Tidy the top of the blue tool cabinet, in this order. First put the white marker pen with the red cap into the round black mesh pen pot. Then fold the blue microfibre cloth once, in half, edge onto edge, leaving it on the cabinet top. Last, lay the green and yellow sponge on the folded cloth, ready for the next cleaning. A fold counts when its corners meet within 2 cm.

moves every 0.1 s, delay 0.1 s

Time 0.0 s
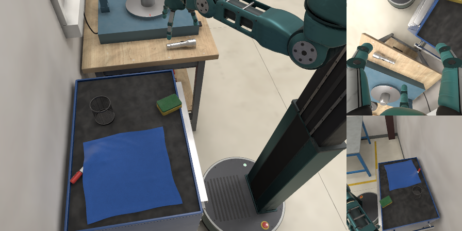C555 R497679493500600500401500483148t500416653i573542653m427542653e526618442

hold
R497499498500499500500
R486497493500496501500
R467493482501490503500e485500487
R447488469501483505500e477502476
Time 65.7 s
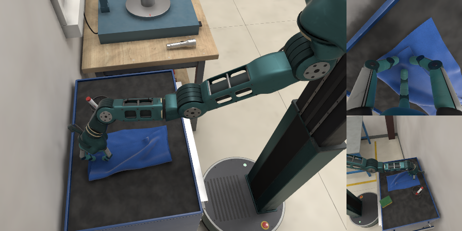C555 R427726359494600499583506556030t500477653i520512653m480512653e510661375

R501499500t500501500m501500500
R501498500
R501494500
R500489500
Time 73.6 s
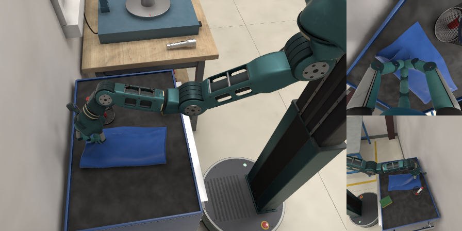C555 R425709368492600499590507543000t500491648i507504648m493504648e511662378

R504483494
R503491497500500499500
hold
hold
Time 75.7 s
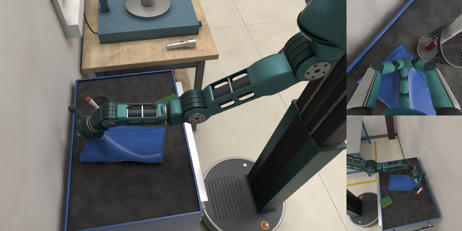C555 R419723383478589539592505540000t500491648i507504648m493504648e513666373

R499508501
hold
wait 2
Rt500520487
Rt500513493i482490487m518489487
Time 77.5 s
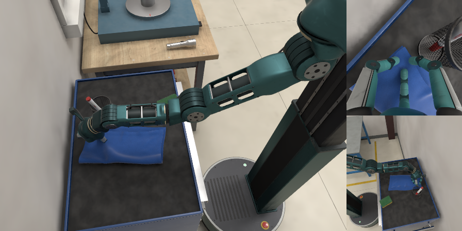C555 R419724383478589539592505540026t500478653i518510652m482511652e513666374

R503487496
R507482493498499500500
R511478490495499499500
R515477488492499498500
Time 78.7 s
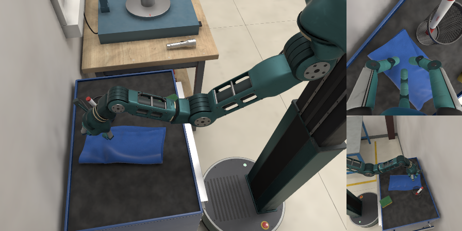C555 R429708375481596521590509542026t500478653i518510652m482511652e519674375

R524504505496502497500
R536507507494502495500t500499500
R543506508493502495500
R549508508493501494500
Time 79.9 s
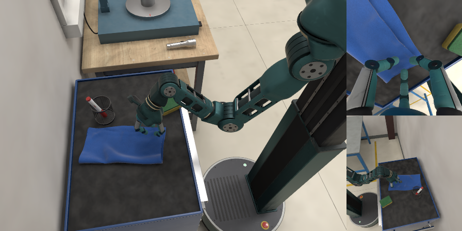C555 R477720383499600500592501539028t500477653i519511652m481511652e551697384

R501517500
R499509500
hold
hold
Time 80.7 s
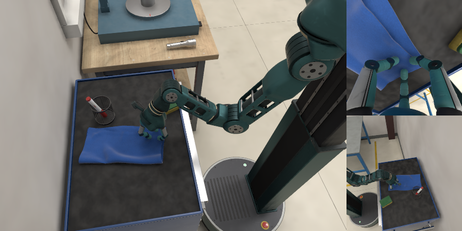C555 R478726383500600499592500539028t500477653i519511652m481511652e553698384

R500501499
hold
R500501499
R500501499
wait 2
Rt500501500
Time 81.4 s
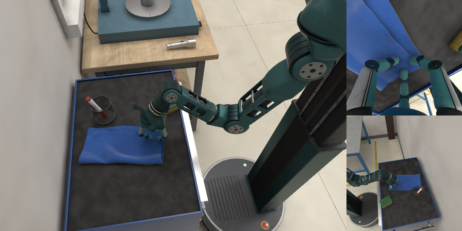C555 R478726382500600499592500539027t500478653i519511653m481511653e553698384

Ri500500501m500500501
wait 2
Rt500503500i497499500m502499500
Rt500505498i494496497m506497497
Rt500512495i485491492m515492492
Rt500516492i480488488m520488488
Rt500515493i482490489m518489489
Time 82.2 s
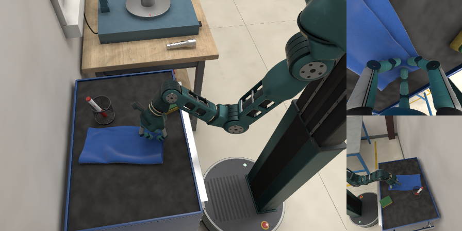C555 R478726382500600499592500539007t500487649i510506648m490506648e553698384

Rt500517490i478487483m523487483
Rt500518489i476486482m524486482
Rt500518488i476486480m526485480
Rt500518488
Rt500519488i476486480
hold
Rm527485479
hold
Rt500519487i475486479
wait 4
R500494500
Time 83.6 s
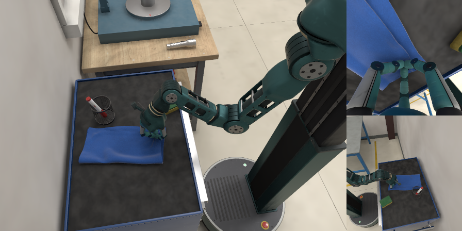C555 R478726382500600499592500539001t500491648i506504648m491505648e553698384

R500488500
R500483500
R500480500
R499477500
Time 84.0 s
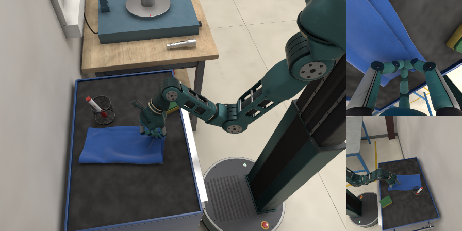C555 R478722382500600499592500539001t500491648i506504648m491505648e551698384

R499479502
R502494506
R504510509
R505520508
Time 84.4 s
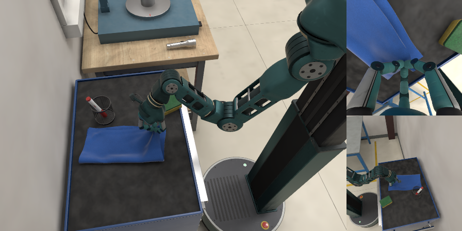C555 R479716384500600499592500539001t500491648i506504648m491505648e549696385

R504520506
R504518503
R503514502
R502508501
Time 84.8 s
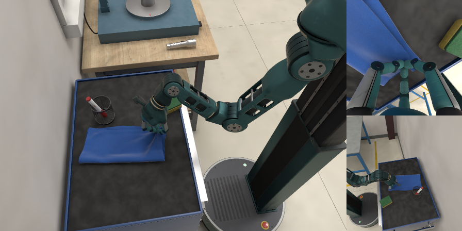C555 R480723386500600499592500539001t500491648i506504648m491505648e553698385

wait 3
Rt500515490i480488484m523487483
Rt500502498i494497496m509495495
Rt500490503i509505504m494504503
Rt500487504i513507505m490506504
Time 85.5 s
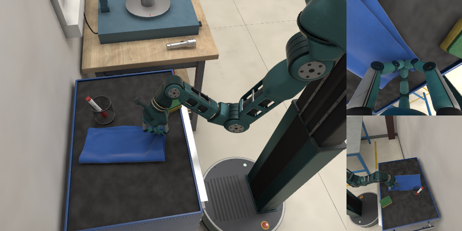C555 R481725386500600499592500539003t500490649i507504648m490506649e554699385

Rt500485505i514508505m489507504
Rt500493502i508505502m493504502
Rt500499500i502501500
hold
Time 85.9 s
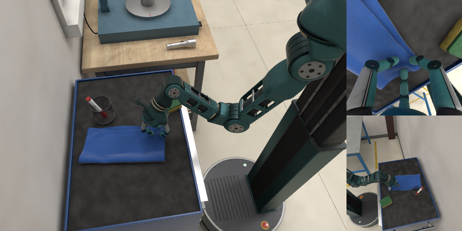C555 R481725386500600499592500539029t500477653i520511653m480511653e554699385

hold
Rm501500500
R500499500
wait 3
R499491500
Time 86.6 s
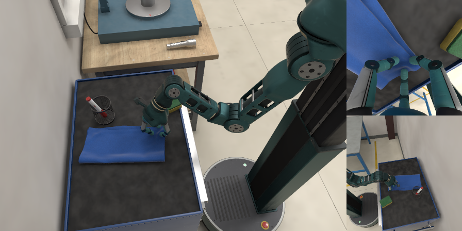C555 R480725386500600499592500539028t500478652i519511652m481511652e554698385

R499481500
R501476503
R503477507t500497500i502501500m497502500
R504481514500499499500t500491500i507504500m493504500
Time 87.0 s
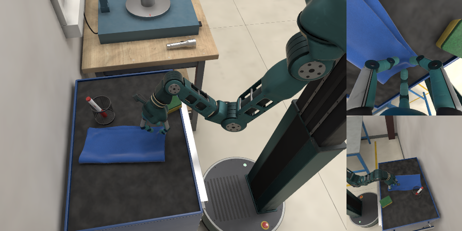C555 R481717387500600499592500539028t500478652i519511652m481511652e550697386

R505487520500498499500t500486500i512507500m488507500
R505492524500497499500t500484500i515509500m485508500
R507496526t500483500i516509500m484509500
R508498526500498499500t500483500i516509500m484509500
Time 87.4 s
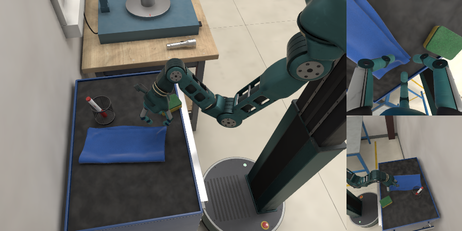C555 R482712396501600499591500542059t500461653i532519652m468519653e548695391

R508498526500497500500t500482500i516509500m484509500
R508498526500497500500t500484500i515509500m485508500
R507498526500497500500
R507498525
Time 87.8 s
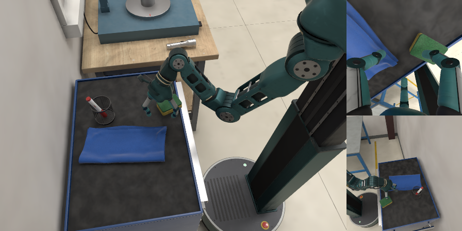C555 R486711407501600499589500545101t500440653i551529653m449529653e548695396

R508498525501498500500
R508498524501497501500
R506497521500497501500
R504498513
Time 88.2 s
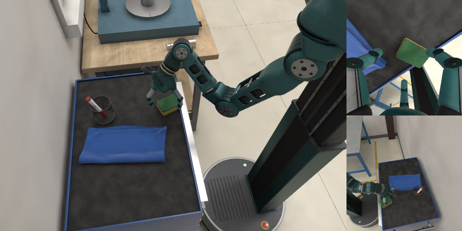C555 R488711416500600500588500548108t500438653i554531653m446531653e549694400

hold
hold
hold
hold
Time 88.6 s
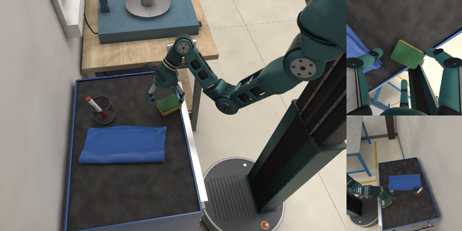C555 R489710420500600499587500549108t500438653i554531653m446531653e549693402

R500500500
R500506500t500506500i496498500m504498500
R499516500
R499525499500499500500i496498500m504498500
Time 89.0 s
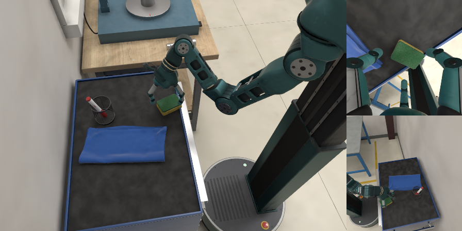C555 R489711420500600499587500549106t500439653i554531653m447531653e549694402

R499528499t500499500
R500526500t500503500i493496500m506496500
R499521500t500501500i498499500m501499500
R499514500i496498500m504498500
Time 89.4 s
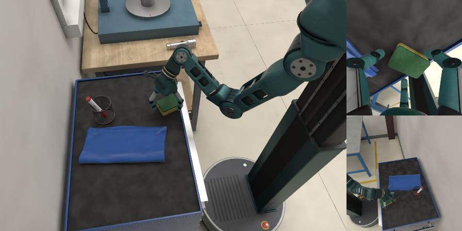C555 R489723419500600499587500550094t500444653i547527653m453527653e554697399

Ri502501500m498501500
hold
R500500500
Rt500505500i494497500m506497500
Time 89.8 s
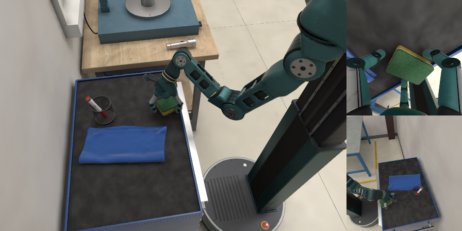C555 R488725419500600499587500550095t500444653i548528653m452528653e554697398

Rt500510500i490494500m510494500
Rt500512500i490494500m510494500
Rt500512500i490494500m510494500
Rt500512500i490494500m510494500
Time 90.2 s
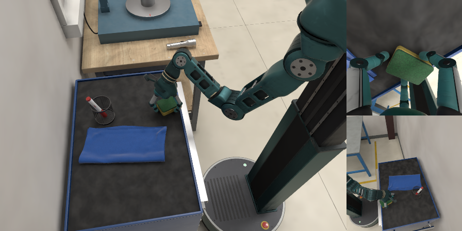C555 R488726419500600499587500550072t500456653i539522653m461522653e554697398

Rt500503499i495497499m505497499
Rt500502500i498499500m502499500
Rt500504499i495497499m505497499
R500500500
Rt500508498i490494497m511494497
Rt500510497i487492496m513492496
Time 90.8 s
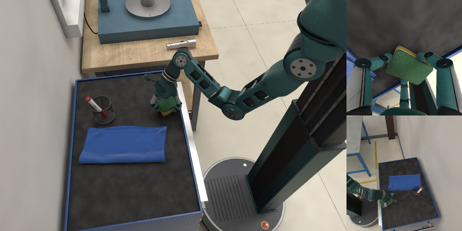C555 R488725419500600499587500550063t500462652i535520653m465520653e554697398

hold
Rt500508498i489494497m511493497
Rt500507499i490494498
R500498500m511494497
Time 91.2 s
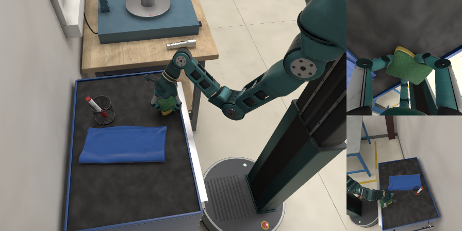C555 R489726419500600499587500550051t500468651i529517651m470517652e555697398

R500495499t500506499
R499491499t500504499i493496498m508496498
R499486499t500503500i495497499m505497499
R499482500t500501500i497498499m504498499
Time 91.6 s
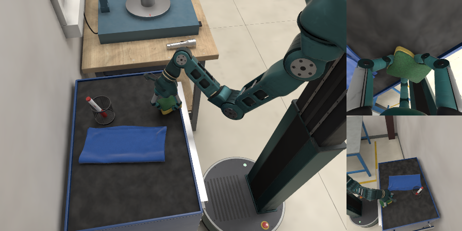C555 R489722419500600499587500550050t500468651i529517652m470517652e554696399

R499480500t500501500i497498499m504498499
R500483500t500501500i497499500m503498500
R500487500i497498500m503498500
R500491500i497498500
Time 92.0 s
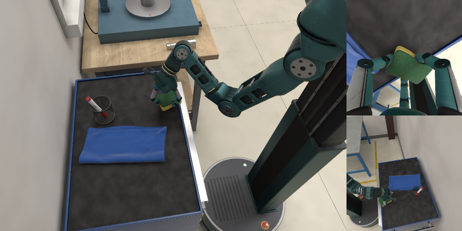C555 R488715419500600500587501550055t500466653i532518653m468519653e551695401

Rt500502500i497498499m504498499
hold
Rm503498499
hold
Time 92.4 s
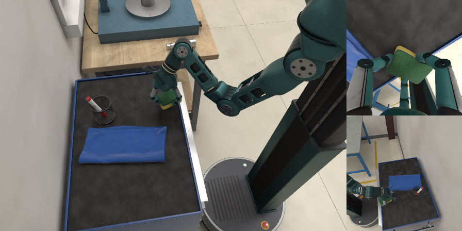C555 R488714419500600499587500550057t500465653i533519653m467519653e550694401

R497497496t500502499
R492493491500501499500i496498499
R486492484499502499500
R480494477499504499500t500504499i495497499m505497499
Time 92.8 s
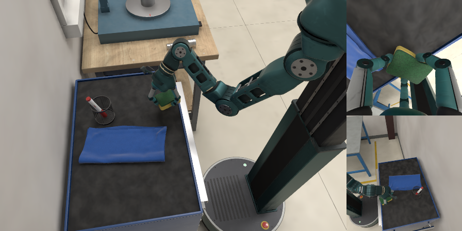C555 R486712416501600499587500549058t500464653i533519653m467519653e547693400

R474497471499504499500t500505499i493496498m507496498
R470499467500505499500t500506499i492495498m508495498
R467501464500505499500
R465502462500505500500t500504499i494497499m506496499
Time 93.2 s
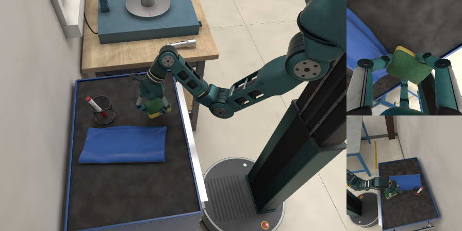C555 R474712402503600498590498543055t500466653i532518653m468518653e540691394

R464501462500504500500t500503499i495497499m505497499
R464499461500504501500t500502499i496498499m504498499
R465499461500503501500
R467500462501503502500i497498499
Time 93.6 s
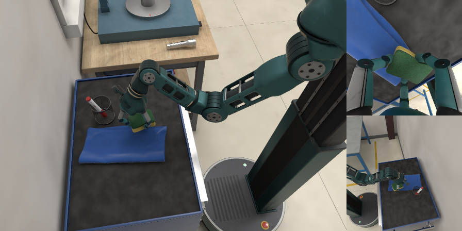C555 R459712385503600498593498538056t500465653i532519653m468519653e531685386

R470503466501503502500m504498499
R474509470501502502500t500502500
R481515479501501502500t500503500i495497499m505497499
R489520489t500504499i494496498m506496498
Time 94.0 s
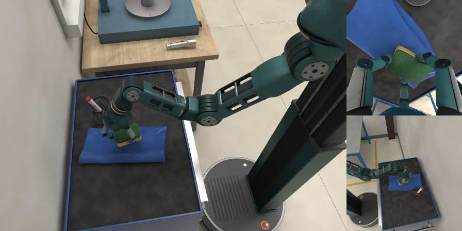C555 R448715372501600500594499535057t500465653i533519653m467519653e525681380

R496521497
R499518500i495497499m505497499
R500511500t500501500i497498500m503498500
R500505500t500491500i506503500m494503500
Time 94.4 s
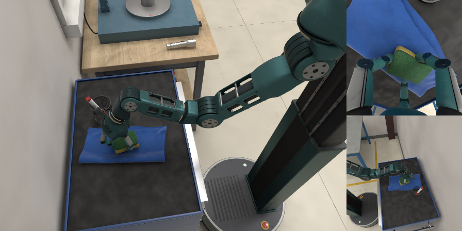C555 R447722371501600500594499535057t500465653i533519653m467519653e527682379

Rt500480500i514508500m485508500
Rt500479499i516509499m484510499
Ri514508499m486508499
Ri507504499m493504499
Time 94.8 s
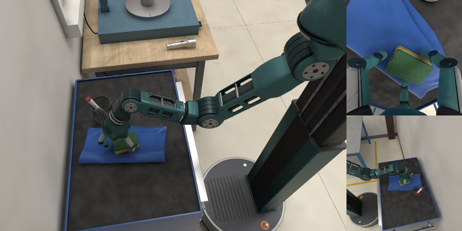C555 R447723371500600500594500535091t500445652i546527653m454527653e527682379

Rt500498500
hold
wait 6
R500491500
R500482499
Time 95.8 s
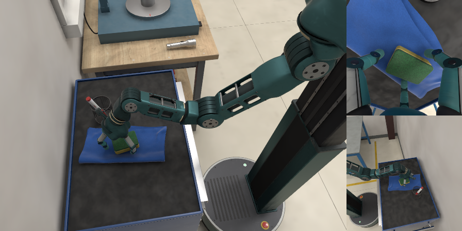C555 R447722371501600500594500535101t500441652i551529652m449529652e527682379

R500472499
R502465499
R508459500
R515457501
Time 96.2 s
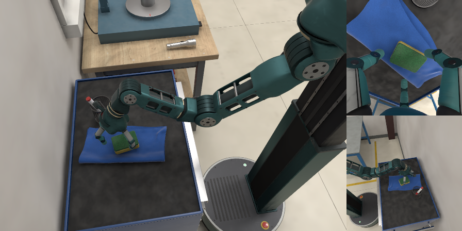C555 R449708371500600500594500535101t500441652i551529652m449529652e524679379

R520462501
R522470501
R520478501
R515484501
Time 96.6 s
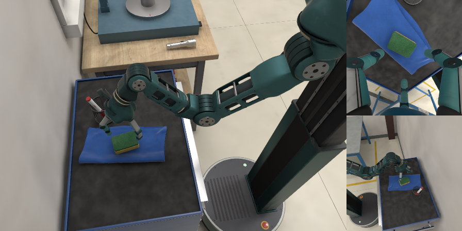C555 R457694372499600500594501535101t500441652i551529652m449529652e524679379

R508491501
hold
hold
R500500500500500500500
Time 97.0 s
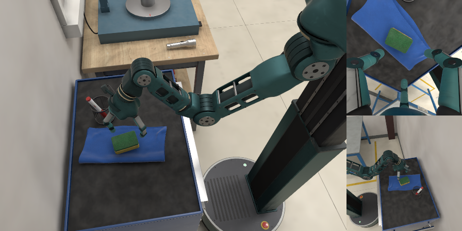C555 R459692372500600500594500535101t500441652i551529652m449529652e524679379

hold
hold
hold
hold
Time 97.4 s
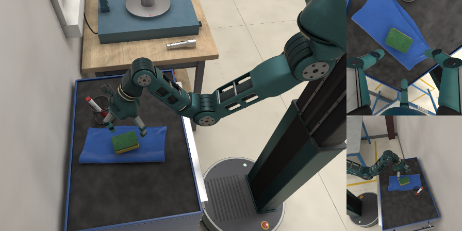C555 R459692372500600500594500535101t500441652i551529652m449529652e524679379

hold
hold
hold
hold
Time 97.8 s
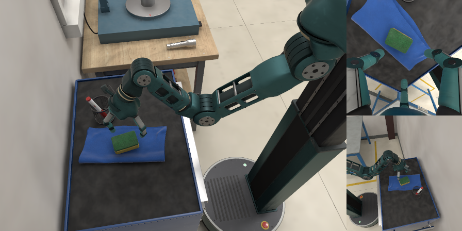C555 R459692372500600500594500535101t500441652i551529652m449529652e524679379

hold
hold
hold
hold
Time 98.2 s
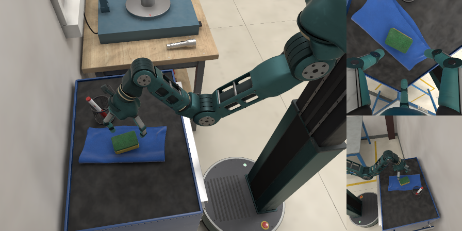C555 R459692372500600500594500535101t500441652i551529652m449529652e524679379

done
